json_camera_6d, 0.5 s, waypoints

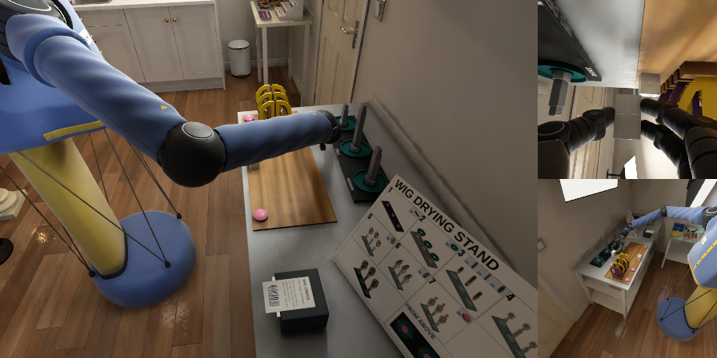R 180 -227 1186, -4 -30 95, -100 5 -2, 26, tips 0 -24 176, 15 24 178, -15 24 178. Base. Camera 1556, -2 -74 -68
{"arm": {"position": [0.180, -0.227, 1.186], "rotation": [0.044, 0.952, 0.302, -0.998, 0.053, -0.022], "gripper": 0.026, "thumb": [0.000, -0.024, 0.176], "index": [0.015, 0.024, 0.178], "middle": [-0.015, 0.024, 0.178]}, "base": [0.000, 0.000, 0.000]}

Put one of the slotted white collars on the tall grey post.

{"arm": {"position": [0.294, -0.295, 1.035], "rotation": [0.029, 0.952, 0.306, -0.999, 0.035, -0.014], "gripper": 0.012, "thumb": [0.000, -0.006, 0.169], "index": [0.015, 0.009, 0.173], "middle": [-0.015, 0.009, 0.173]}, "base": [0.000, 0.000, 0.000]}
